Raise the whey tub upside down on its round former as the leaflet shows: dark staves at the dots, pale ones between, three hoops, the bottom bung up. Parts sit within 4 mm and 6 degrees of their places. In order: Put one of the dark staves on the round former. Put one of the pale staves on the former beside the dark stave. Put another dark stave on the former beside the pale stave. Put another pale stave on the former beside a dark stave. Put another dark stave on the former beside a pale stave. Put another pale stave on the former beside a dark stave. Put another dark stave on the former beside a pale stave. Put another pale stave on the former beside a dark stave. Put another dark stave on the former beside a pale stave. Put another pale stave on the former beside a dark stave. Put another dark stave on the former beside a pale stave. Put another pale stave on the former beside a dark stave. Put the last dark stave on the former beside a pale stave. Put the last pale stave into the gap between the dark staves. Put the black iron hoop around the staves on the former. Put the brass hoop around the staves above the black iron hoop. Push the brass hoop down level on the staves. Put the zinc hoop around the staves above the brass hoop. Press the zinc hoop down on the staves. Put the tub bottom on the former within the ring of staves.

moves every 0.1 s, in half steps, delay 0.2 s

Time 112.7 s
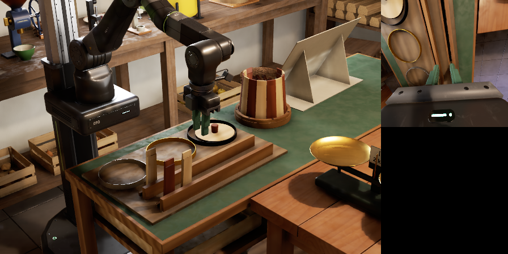C527 R498688610495600507565509425027e456604682

R479518471
R493514491
hold
hold
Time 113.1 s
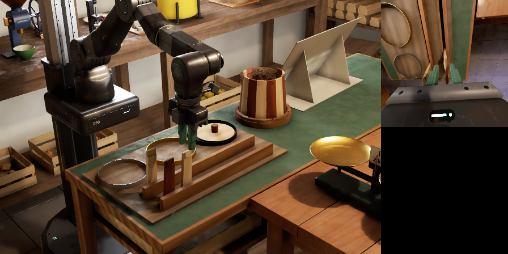C527 R492691599495600507567509427027e455609676

R499498502
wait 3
R501498504
hold
hold
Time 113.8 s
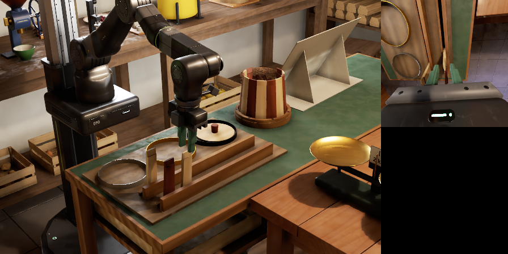C527 R492691600494600506567508427027e455609676

hold
R497516501
R495536502
R494560504500498500500
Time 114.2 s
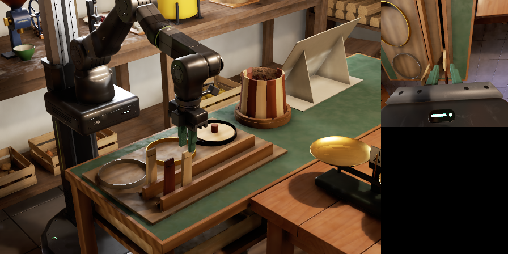C527 R492693600494600506567508427027e455609676

R493572506
R495566507
R496546505498500499473
R497522503
